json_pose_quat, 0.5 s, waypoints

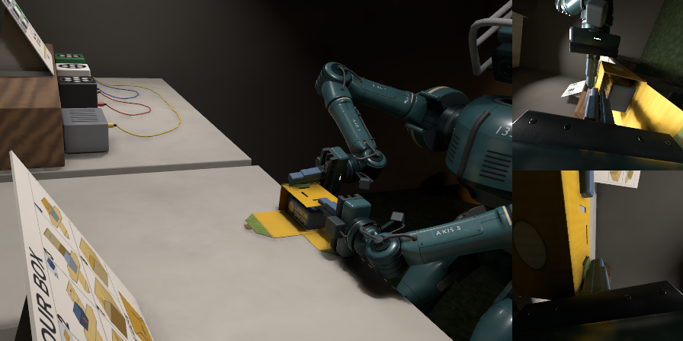R 557 -101 82, 100 0 -10, 10 25 96, 0. L 539 6 65, 0 -100 0, -1 0 -100, 0. Base. Camera 1059 760 474, -40 -85 -36, -92 39 9
{"right": {"position": [0.557, -0.101, 0.082], "rotation": [0.532, 0.454, 0.586, 0.410], "gripper": 0.000}, "left": {"position": [0.539, 0.006, 0.065], "rotation": [0.002, 0.002, -0.707, 0.707], "gripper": 0.000}, "base": [0.000, 0.000, 0.000]}

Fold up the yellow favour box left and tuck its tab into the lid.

{"right": {"position": [0.556, -0.100, 0.080], "rotation": [0.532, 0.454, 0.587, 0.408]}, "left": {"position": [0.540, 0.006, 0.063], "rotation": [-0.001, 0.000, -0.707, 0.707], "gripper": 0.001}}
